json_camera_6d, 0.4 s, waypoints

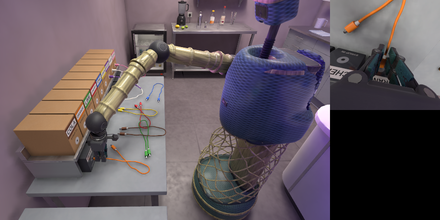R -318 233 881, -13 79 60, 1 61 -79, 15. Base. Camera 1637, 1 -79 -61
{"arm": {"position": [-0.318, 0.233, 0.881], "rotation": [0.991, 0.097, 0.092, 0.014, 0.610, -0.792], "gripper": 0.015}, "base": [0.000, 0.000, 0.000]}

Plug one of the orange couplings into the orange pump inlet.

{"arm": {"position": [-0.330, 0.233, 0.881], "rotation": [0.992, 0.092, 0.087, 0.013, 0.608, -0.794], "gripper": 0.000}, "base": [0.000, 0.000, 0.000]}
